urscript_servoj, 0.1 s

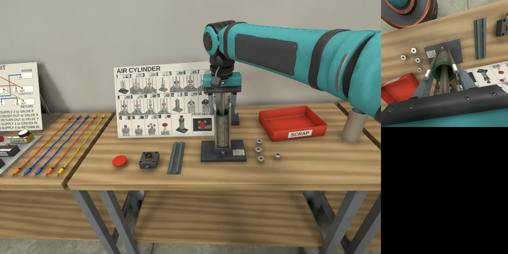R joints -15 -6 99 0 87 29, 581 138 180, 0 0 -100, 25 97 0, 56. Base. Camera -18 317 539, 83 -10 -56, -17 -98 -9
servoj([-0.2585, -0.1013, 1.7197, 0.0024, 1.5183, 0.5095])
rq_move(124)
set_base([0.000, 0.000, 0.0000])

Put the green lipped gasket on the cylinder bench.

servoj([-0.2585, -0.1007, 1.7067, 0.0025, 1.5308, 0.5095])
rq_move(138)
set_base([0.000, 0.000, -0.0002])
